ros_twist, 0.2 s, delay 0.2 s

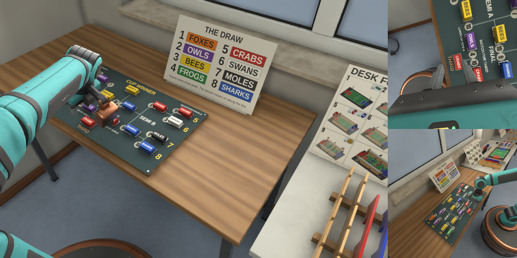R 346 390 910, -8 41 -91, 98 18 0, 42. Camera 108 -400 1556, 49 51 -71, 72 -69 0

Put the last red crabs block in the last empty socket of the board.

twist: {linear: {x: -0.007, y: -0.009, z: 0.014}, angular: {x: 0.00, y: 0.00, z: 0.00}}
gripper: {position: 0.042}
